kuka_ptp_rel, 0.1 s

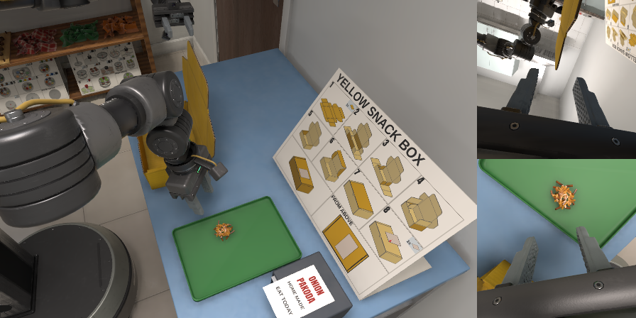R joints 107 25 -120 95 -68 1 13, 593 -252 898, 18 -11 -98, -58 -82 -1, 50. L joints 71 37 -59 62 -52 59 48, 651 174 1062, 1 -100 0, 100 1 -9, 45. Torso joints 690. Base. Camera 543 -665 1528, 20 61 -77, 95 -31 0

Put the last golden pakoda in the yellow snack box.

R: PTP_REL {A1 -1.14, A2 0.52, A3 -0.19, A4 -4.35, A5 0.35, A6 3.07, A7 -2.09}
L: PTP_REL {A1 0.00, A2 -0.02, A3 0.03, A4 0.04, A5 0.00, A6 -0.06, A7 0.03}
